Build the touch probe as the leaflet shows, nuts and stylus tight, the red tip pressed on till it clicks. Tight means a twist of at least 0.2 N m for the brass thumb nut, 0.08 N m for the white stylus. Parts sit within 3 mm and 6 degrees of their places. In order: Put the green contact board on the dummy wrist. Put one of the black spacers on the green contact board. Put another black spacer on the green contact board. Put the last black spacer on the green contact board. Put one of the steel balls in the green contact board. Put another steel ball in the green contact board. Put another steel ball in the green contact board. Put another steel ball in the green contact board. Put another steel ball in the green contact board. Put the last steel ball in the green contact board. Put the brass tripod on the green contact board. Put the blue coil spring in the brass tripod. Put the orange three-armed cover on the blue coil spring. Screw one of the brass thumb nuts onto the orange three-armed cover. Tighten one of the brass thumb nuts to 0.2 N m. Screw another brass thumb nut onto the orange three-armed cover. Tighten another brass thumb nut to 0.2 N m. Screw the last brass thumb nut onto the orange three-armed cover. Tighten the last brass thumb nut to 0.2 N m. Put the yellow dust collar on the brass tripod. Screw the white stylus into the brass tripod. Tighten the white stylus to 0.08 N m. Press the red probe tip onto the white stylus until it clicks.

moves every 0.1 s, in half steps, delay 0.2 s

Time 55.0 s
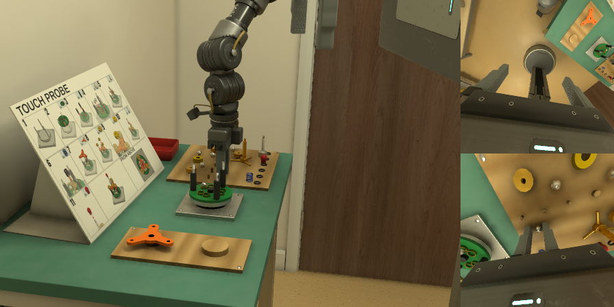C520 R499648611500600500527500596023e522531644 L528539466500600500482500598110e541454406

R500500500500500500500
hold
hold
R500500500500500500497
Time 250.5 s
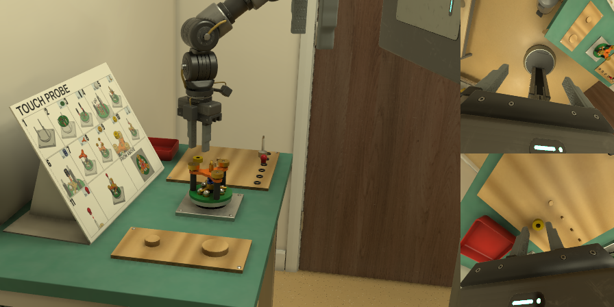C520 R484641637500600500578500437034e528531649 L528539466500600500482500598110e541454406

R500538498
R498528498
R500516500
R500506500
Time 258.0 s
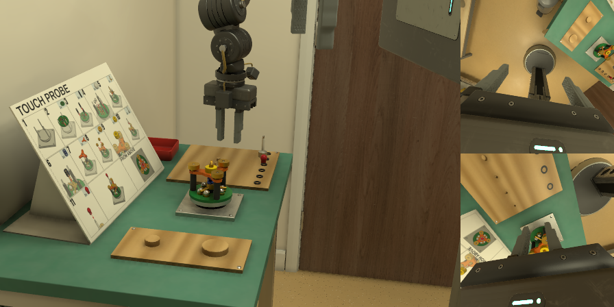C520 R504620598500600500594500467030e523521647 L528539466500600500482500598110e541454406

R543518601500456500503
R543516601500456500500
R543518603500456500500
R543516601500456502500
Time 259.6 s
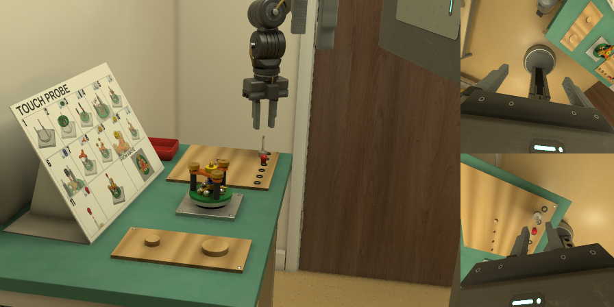C520 R526629648500600500591500541033e564514667 L528539466500600500482500598110e541454406

R502520500500504500500
R502542498500508500500
R502560498500508500500
R500562500500506500500
R500560500
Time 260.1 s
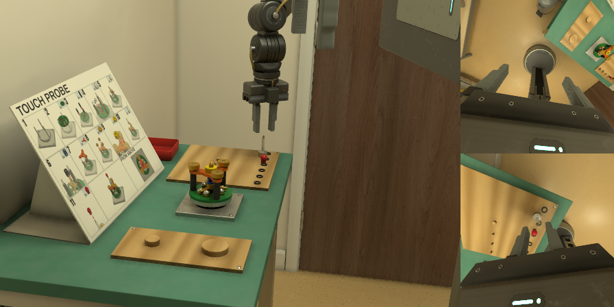C520 R526634648500600500592500538033e560517666 L528538466500600500482500598110e541454406

R502552500
R502540500
R500526500
R500514500
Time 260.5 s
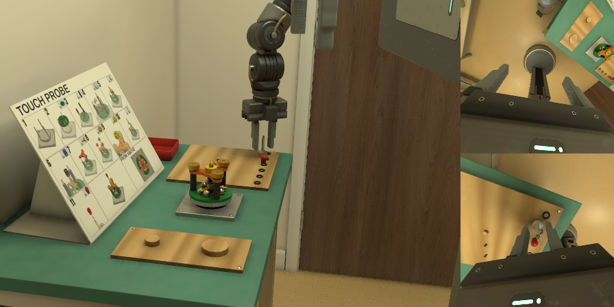C520 R526645648500600500593500537033e553522664 L528539466500600500482500598110e541454406

hold
hold
hold
R500500500500500500484
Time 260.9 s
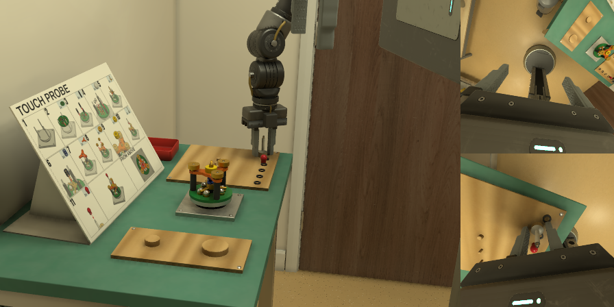C520 R526647648500600500593500537033e552523663 L528539466500600500482500598110e541454406

hold
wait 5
R502498500500500500490
hold
R500500500
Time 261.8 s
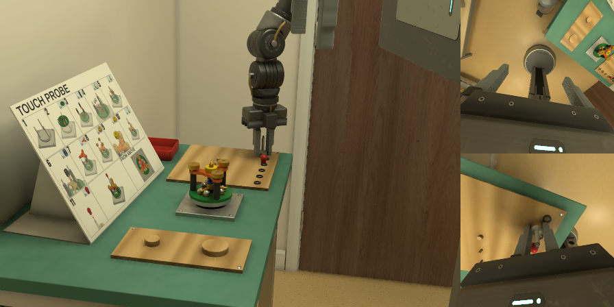C520 R526647648500600500593500537023e552523663 L528539466500600500482500598110e541454406

hold
R500500498
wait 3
R498476496
R495454488500490500500
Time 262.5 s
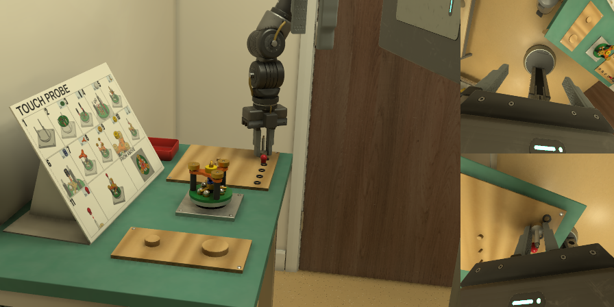C520 R526647648500600500593500537023e552523663 L528539466500600500482500598110e541454406

R487448467500458500500
R477458446500424500500
R470468430500404500500
R467472427500400500500
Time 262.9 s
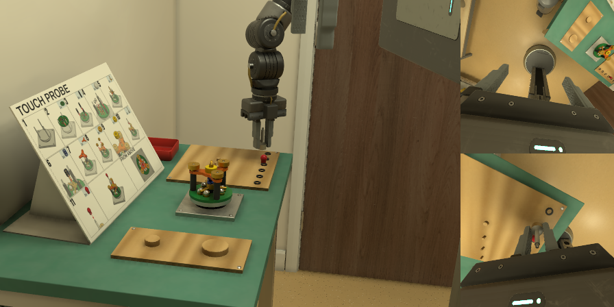C520 R524639643500600500581500558023e554520664 L528538466500600500482500598110e541454406

R467472425500398500500e456502484
R467472427500398500500
R467472425500398500500
R469474424500398500500
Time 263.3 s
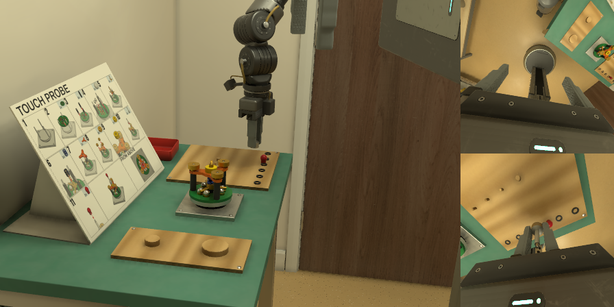C520 R518634629500600500527500596023e547520662 L528539466500600500482500598110e541454406

R469472424500398500500
R467472425500398500500
R467472425500398500500e434498462
R469474424500398500500e432494458
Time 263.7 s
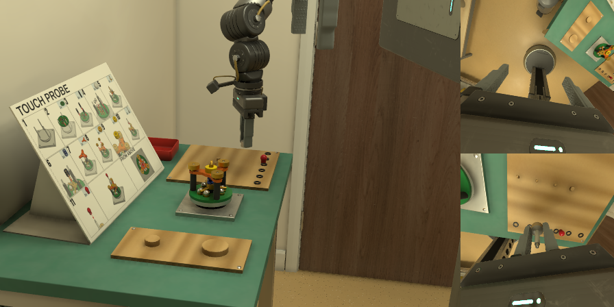C520 R511628614500600500461500592023e537521656 L528539466500600500482500598110e541454406

R469472426500398500500
R469472424500398500500
R467472425500398500500
R467472425500398500500
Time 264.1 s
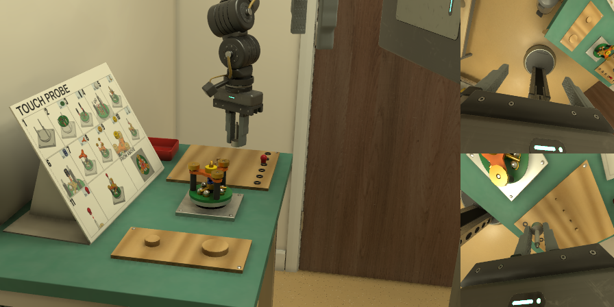C520 R506623600500600500411500547023e524520648 L528539466500600500482500598110e541454406

R467472425500398498500e437486441
R467472423500398498500e436482435
R467472425500398500500e440480431
R469476426500400500500e446480435
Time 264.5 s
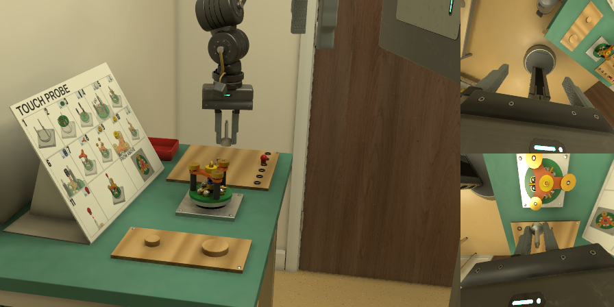C520 R499618586500600500402500480023e512518637 L528539466500600500482500598110e541454406

R472488434500410500500
R477504448500426500500
R487520467500454502500
R495526486
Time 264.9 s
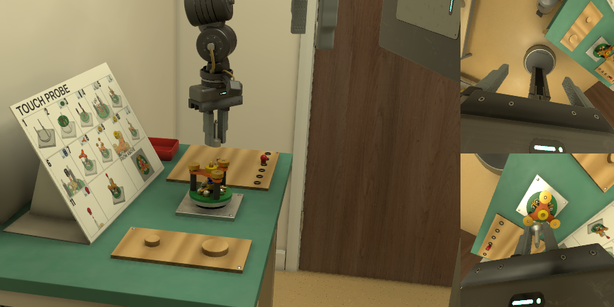C520 R494615573500600501430501429023e503516625 L528539466500600500482500598110e541454406

R500522500
hold
hold
hold
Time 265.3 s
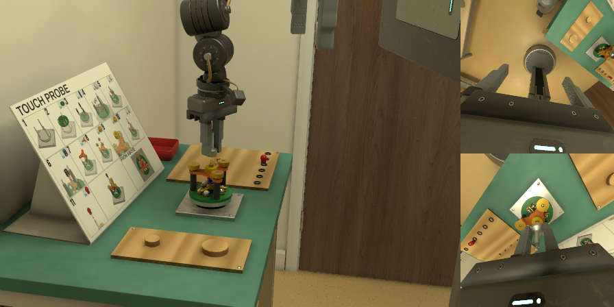C520 R493619571500600501436500423023e502519622 L528539466500600500482500598110e541454406

hold
R500506498
R500514500
R502518500
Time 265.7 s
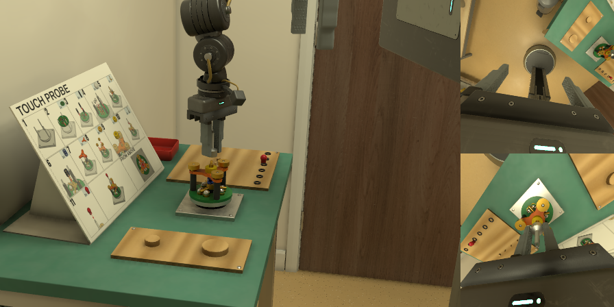C520 R493620571500600501436500423023e502519622 L528539466500600500482500598110e541454406

R502516500
R500512500
R500510500
R500508500
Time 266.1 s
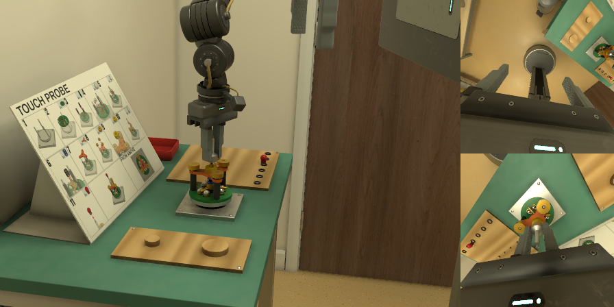C520 R493623571500600501436500423023e502521622 L528539466500600500482500598110e541454406

hold
hold
R502500500500526498500
R502500500500556498500
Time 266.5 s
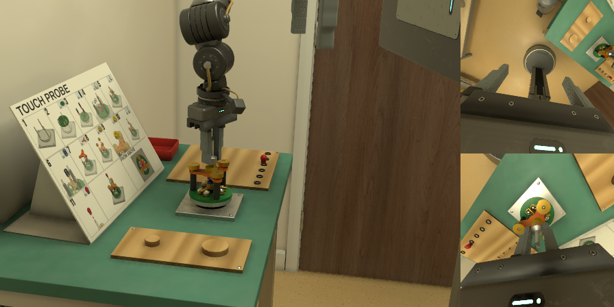C520 R493623571499600501436500423023e502522622 L528539466500600500482500598110e541454406

R502502500498590500500
R502502500498612500500
R502500500500626500500e504512504
R502502500500630498500
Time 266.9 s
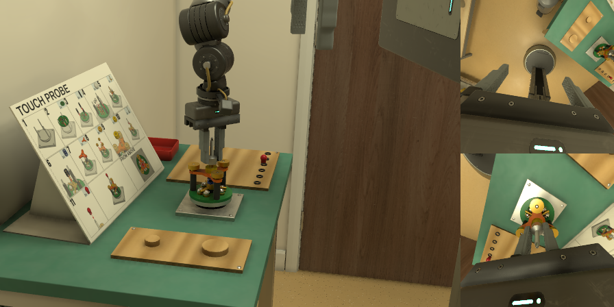C520 R493623571500600500407500464023e503524623 L528539466500600500482500598110e541454406

R502502498500632498500
R502502500500630498500e504510504
R502502500500630500500
R502502500498630500500
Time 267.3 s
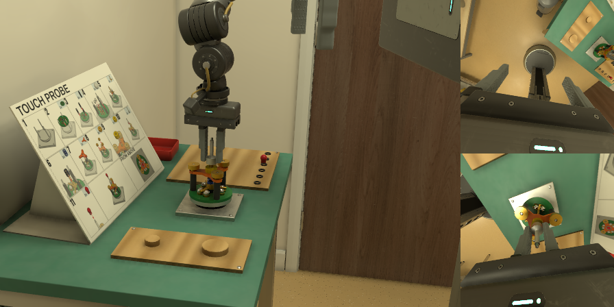C520 R493624571500600501412500547023e504526623 L528539466500600500482500598110e541454406

R502502498500630500500
R500502498500630498500
R500502498500630498500e502508502
R500502500498630500500
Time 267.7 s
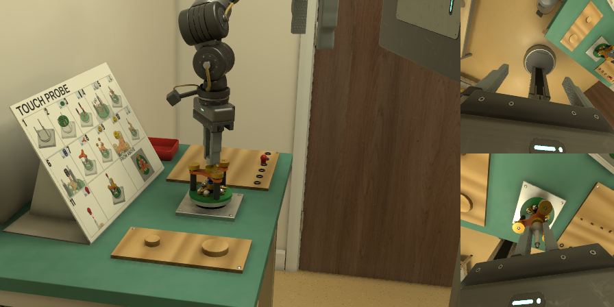C520 R493624571500600500478500598023e505528624 L528539466500600500482500598110e541454406

R502502500500632500500
R502502498500632500500
R500502498500630500500
R500502500498628500500e504508502
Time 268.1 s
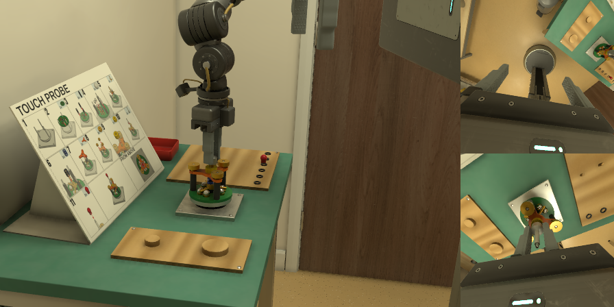C520 R493624571500600500560500580023e506530625 L528539466500600500482500598110e541454406

R500502500498630500500e498492500
R500502500500630498500
R500502498500632498500e498498498
R500502500500630498500
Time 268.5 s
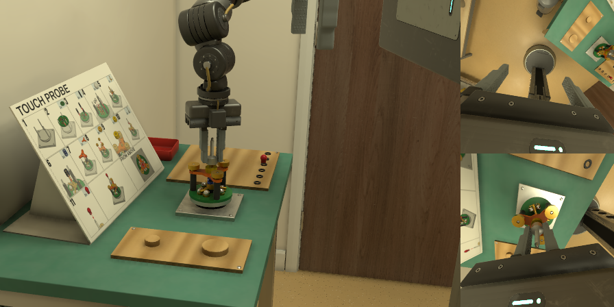C520 R493624571499600500600501507023e506530625 L528539466500600500482500598110e541454406

R500502500500630500500e500500500
R500502500500630500500e498496498
R500502500500630500500
R500502500500626500500e500502500
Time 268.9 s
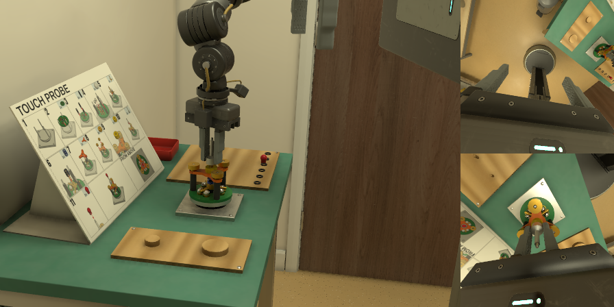C520 R493624571500600500571500429023e506530625 L528538466500600500482500598110e541454406

R500502500500598500500
R500502500500562500500
R500502500500530500500
hold
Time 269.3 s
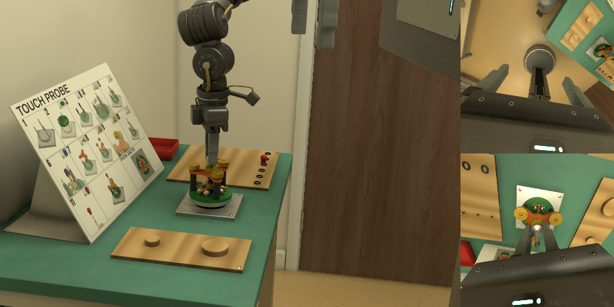C520 R493624571500600501512501401023e506531625 L528539466500600500482500598110e541454406

hold
hold
R500502500500500500510
R500502500500500500506
hold
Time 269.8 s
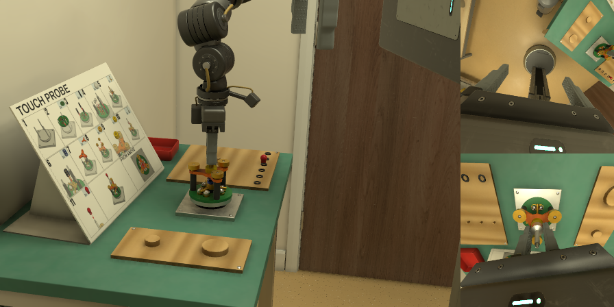C520 R493624571499600501507501400023e506531625 L528539466500600500482500598110e541454406

hold
R500498500500484500500
R500498500500458500500
R500498500500426500500
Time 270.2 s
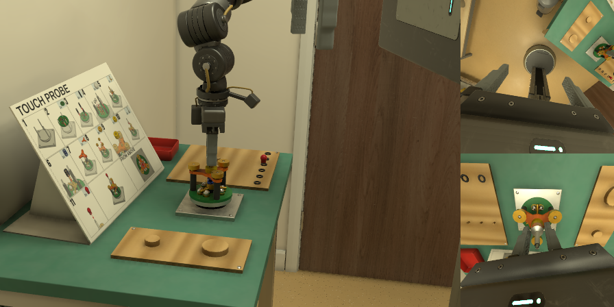C520 R493624571500600501509501400029e506531625 L528539466500600500482500598110e541454406

R500500498500396500500
R502500498500376500500e496488500
R502500500500366500500
R500498500500366500500
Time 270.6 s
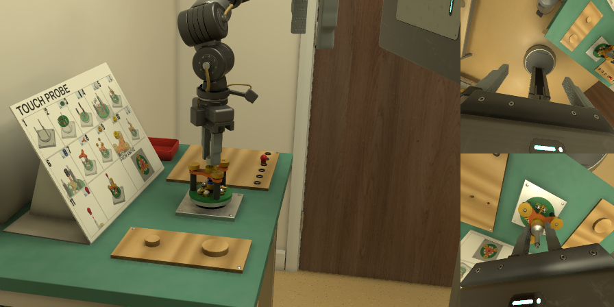C520 R493624571499600500565500424029e505530625 L528539466500600500482500598110e541454406

R500498500500366500500e493484495
R500498500500366500500
R500500500500366500500
R500500500500366500500
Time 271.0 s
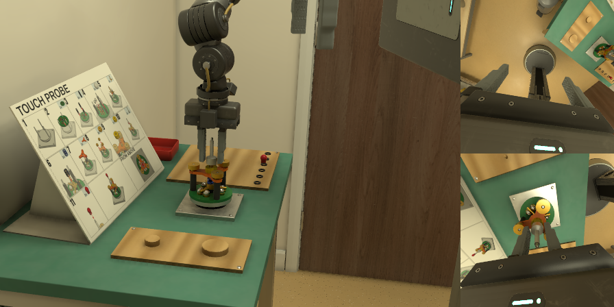C520 R493624571500600500600500502029e504527624 L528538466500600500482500598110e541454406

R500500500500366500500e493486495
R502498502500364500500
R500498500500368500500
R502500500500368500500e493484495
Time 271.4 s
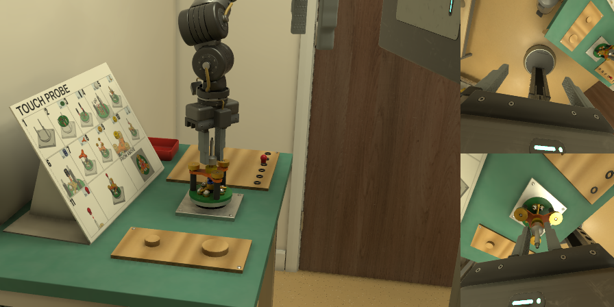C520 R493624571500600500561500579029e503525623 L528539466500600500482500598110e541454406

R500500500500366500500
R500500500500366500500
R500500500500368500500
R500500500498366500500e493482493
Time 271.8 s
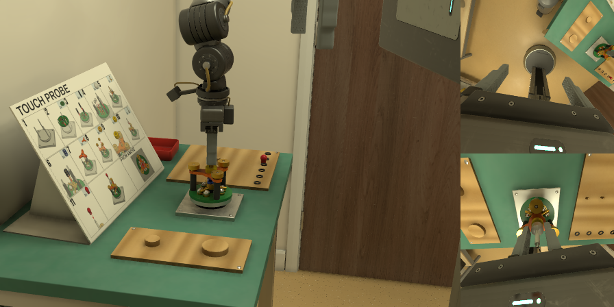C520 R493624571501600500479500598029e502522622 L528539466500600500482500598110e541454406

R500500500498366500500
R500498500500366500500
R502498500500366500500
R500500500500366500500
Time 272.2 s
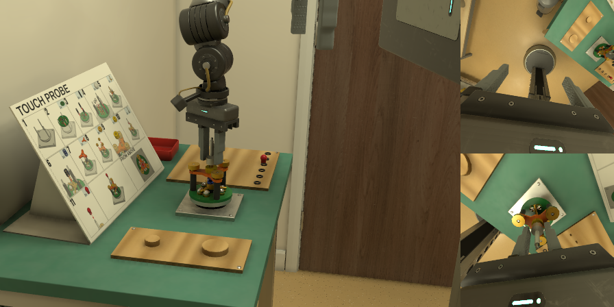C520 R493624571500600501406500535029e501520621 L528539466500600500482500598110e541454406

R500500500500368500500e493482493
R500500500500384500500
R500500500500416500500
R500500500500452500487
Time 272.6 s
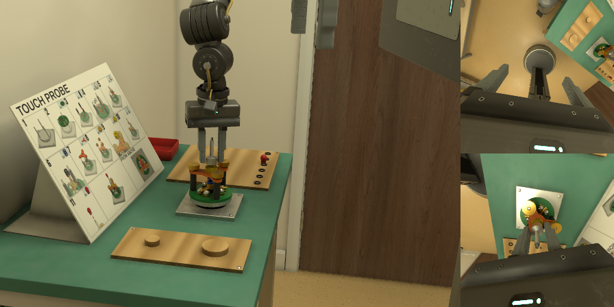C520 R493624571500600501407500463029e500517619 L528538466500600500482500598110e541454406

hold
hold
hold
R502500500500514500500
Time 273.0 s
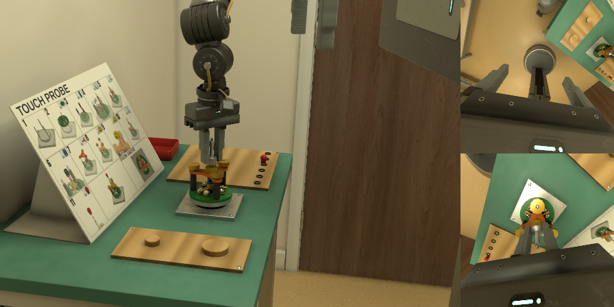C520 R493624571500600501417500444023e499516619 L528539466500600500482500598110e541454406

R502500500500538500500
R500500500500568500490
R500500500500596500500
R500500500500616500500e505510508
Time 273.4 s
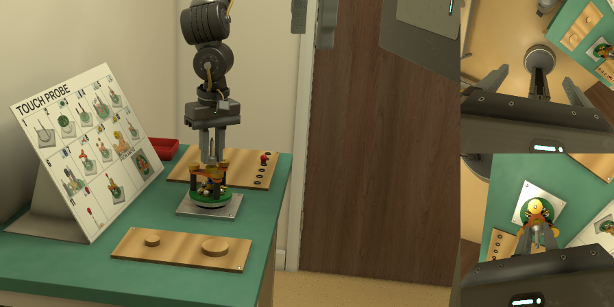C520 R493624571500600501407500463023e500517619 L528539466500600500482500598110e541454406

R502500500500624500500
R502500500500624500500
R502500500500626500500
R500500500500626500500e505510506
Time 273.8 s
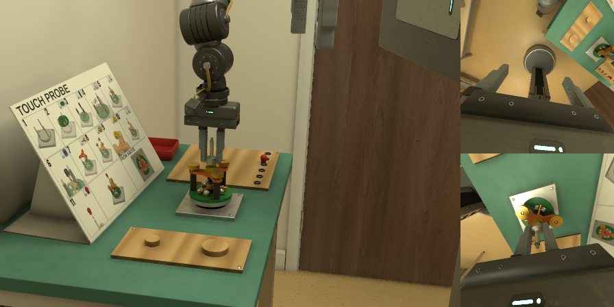C520 R493624571500600501408500540023e501520621 L528539466500600500482500598110e541454406

R500500500498626500500
R500500500500624500500
R502500498500624500500
R502500498500624500500
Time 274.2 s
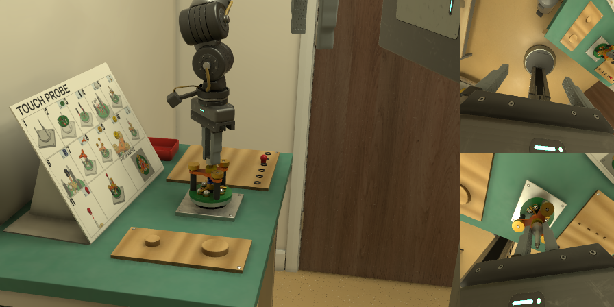C520 R493624571500600500467500594023e502522622 L528539466500600500482500598110e541454406

R500500498500624500500e505510508
R500500500498624498500
R500500500498624498500
R500500498500624500500e504510504
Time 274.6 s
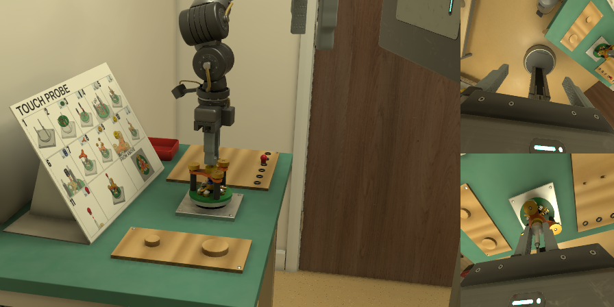C520 R493624571500600500546500589023e503525623 L528539466500600500482500598110e541454406

R502500498500624500500
R500500498500624500500
R500500500500626500500e505508506
R500500500500626500500
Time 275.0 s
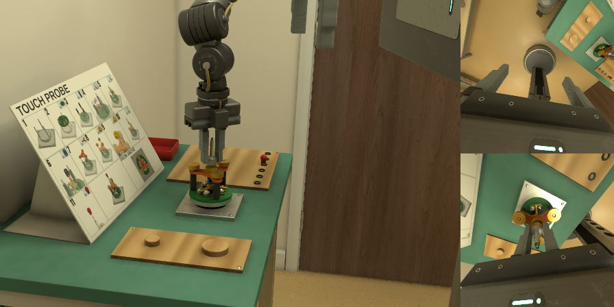C520 R493624571500600500596500526023e504527624 L528539466500600500482500598110e541454406

R500500500500624500500
R500500500500624500500
R500500500500624500500
R500500500500624500500e504510502
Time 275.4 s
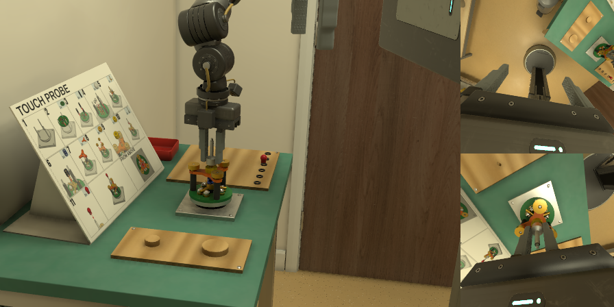C520 R493624571500600500585500447023e505529625 L528539466500600500482500598110e541454406

R500500500500624500500
R500500500500608500500
R500500500500576500500
R500500500500542500500
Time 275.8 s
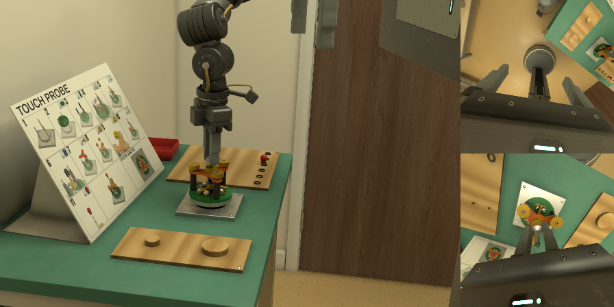C520 R493624571500600500521500402023e506532625 L528539466500600500482500598110e541454406

R502500500500518500500
hold
hold
R500500500500500500500
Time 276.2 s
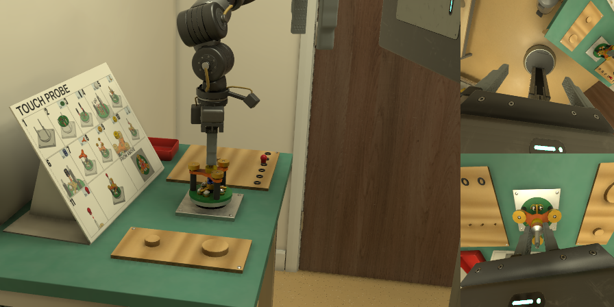C520 R493624571500600500502500400023e506532625 L528539466500600500482500598110e541454406

R500500500500500500510
R500500500500500500506
hold
hold
R500500498500496500500e496492498
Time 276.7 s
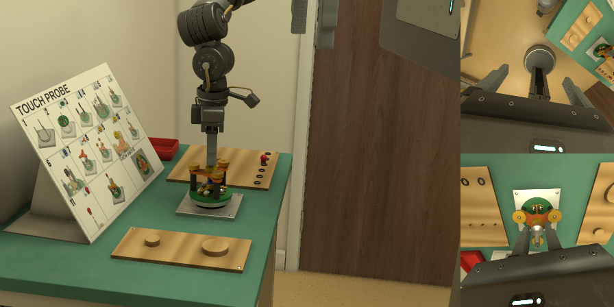C520 R493624571500600500502500400032e506532625 L528539466500600500482500598110e541454406

R500500498500474500500
R500500500500444500500
R500498500500408500500
R500498500500384500500
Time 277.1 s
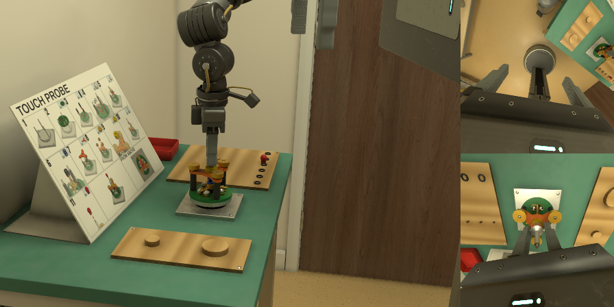C520 R493624571500600500519500402029e506531625 L528539466500600500482500598110e541454406

R502500500500372500500e496488500
R502500500500366500500
R500500500500364500500
R500498498500366500500e494484497
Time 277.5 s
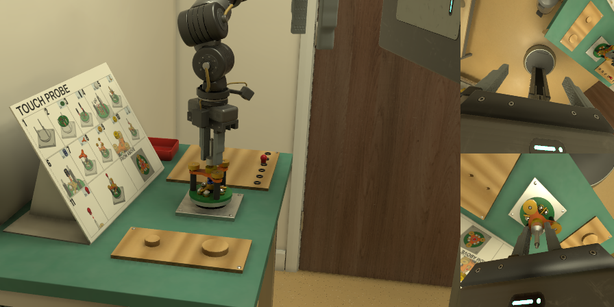C520 R493624571500600500584500445029e505529625 L528539466500600500482500598110e541454406

R500500500500366500500
R500500500500366500500
R500500500500366500500e494484497
R500498500500366500500
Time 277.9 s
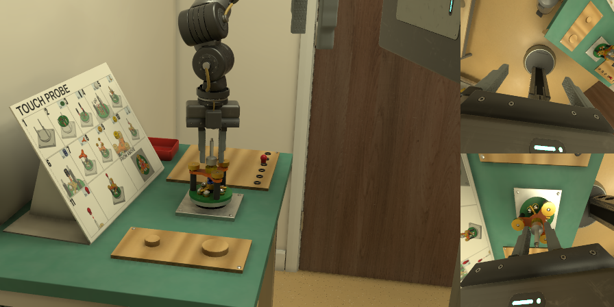C520 R493624571500600500595500530029e504527624 L528539466500600500482500598110e541454406

R500498500500368500500
R502500500500366500500
R502500500498366500500e496486496
R500500500498366500500
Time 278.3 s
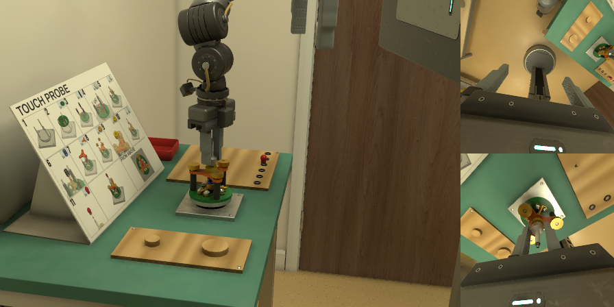C520 R493624571500600500537500593029e503525623 L528539466500600500482500598110e541454406

R498498500500366500500
R500500500500366502500
R500500500500366500500e493486495
R502500502500366500500
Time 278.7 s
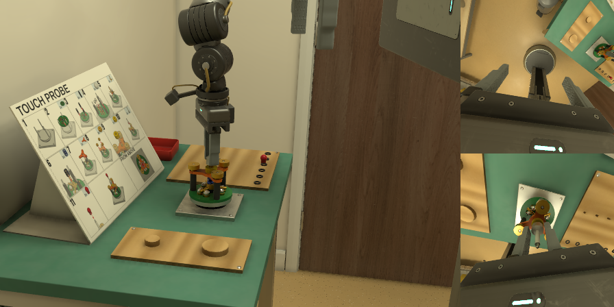C520 R493624571500600500452500588029e502522622 L528539466500600500482500598110e541454406

R500500500500368500500e491480489
R500498500498366500500
R500500500500366500500
R500500500500372500500
